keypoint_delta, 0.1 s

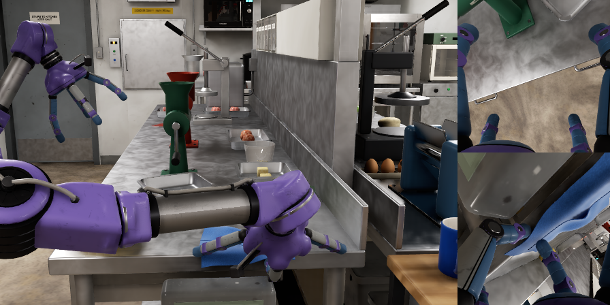R 83 423 930, -3 67 74, -3 -75 67, 19, tips 0 -19 178, 146 0 158, 0 19 179, -146 0 158. L -411 217 1444, 49 85 16, 39 -5 -92, 195, tips 0 110 179, 110 0 179, 0 -110 179, -110 0 179. Camera 1308, 0 22 98, 100 0 0

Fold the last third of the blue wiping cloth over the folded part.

R500501494499489511500501498t500504501i500500500m500494500r500500500 L500500500
